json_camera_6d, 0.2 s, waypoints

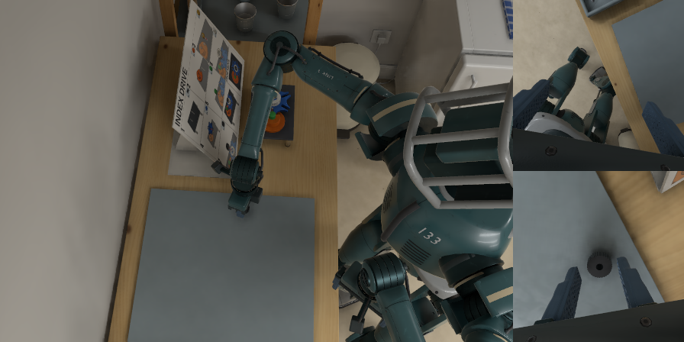R -33 93 1547, -3 46 89, 37 -82 44, 44. L 216 273 1184, -2 45 89, -76 -58 28, 110. Base. Camera 1460, 3 -46 -89
{"right": {"position": [-0.033, 0.093, 1.547], "rotation": [-0.930, -0.337, 0.148, 0.367, -0.821, 0.436], "gripper": 0.044}, "left": {"position": [0.216, 0.273, 1.184], "rotation": [-0.644, 0.674, -0.362, -0.764, -0.583, 0.276], "gripper": 0.110}, "base": [0.000, 0.000, 0.000]}

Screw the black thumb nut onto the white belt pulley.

{"right": {"position": [-0.033, 0.098, 1.558], "rotation": [-0.930, -0.338, 0.148, 0.368, -0.821, 0.436], "gripper": 0.044}, "left": {"position": [0.216, 0.273, 1.184], "rotation": [-0.644, 0.674, -0.362, -0.764, -0.583, 0.276], "gripper": 0.110}, "base": [0.000, 0.000, 0.000]}
